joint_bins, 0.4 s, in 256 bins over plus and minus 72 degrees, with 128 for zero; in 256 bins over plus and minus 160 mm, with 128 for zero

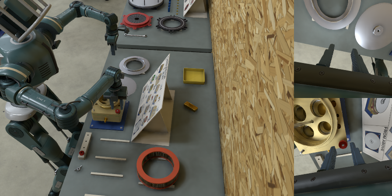R joints 86 28 -86 95 -94 92 155, 470 -91 959, 0 0 -100, 100 3 0, 35. L joints 69 79 -65 118 89 -96 38, 373 361 982, 0 0 -100, 0 -100 0, 43. Torso joints 404. Base. Camera 743 -1135 2019, -8 72 -68, 99 10 -1

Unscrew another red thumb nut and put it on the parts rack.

126 128 125 128 126 124 128 78 128 128 128 128 128 128 128 100 128 128 128 128
